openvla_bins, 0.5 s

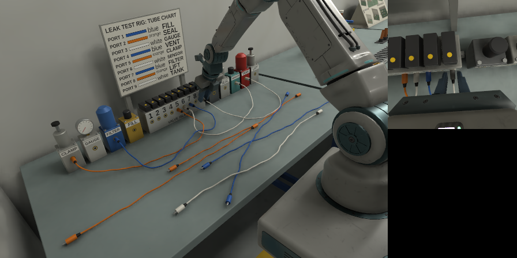R 41 -133 1054, -17 61 78, 77 -41 48, 23. Base. Camera 1353, -12 -84 -52

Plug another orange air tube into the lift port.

156 113 110 129 146 139 52 128 128 128
